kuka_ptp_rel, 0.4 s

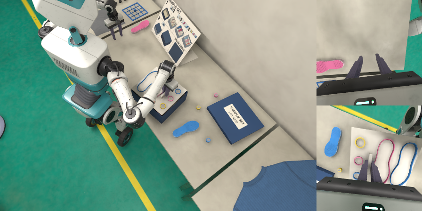R joints 78 130 -67 131 -75 95 15, 168 -493 155, 0 0 -100, 21 98 0, 12. L joints 91 27 -90 100 91 -90 -37, 442 83 82, 0 0 -100, -94 35 0, 51. Torso joints 308. Base. Camera -374 -750 1214, 38 21 -90, 52 -86 1

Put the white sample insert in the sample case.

R: PTP_REL {A1 -0.03, A2 0.14, A3 -0.81, A4 0.03, A5 -0.52, A6 -0.63, A7 -0.26}
R: GRIP(0.5)
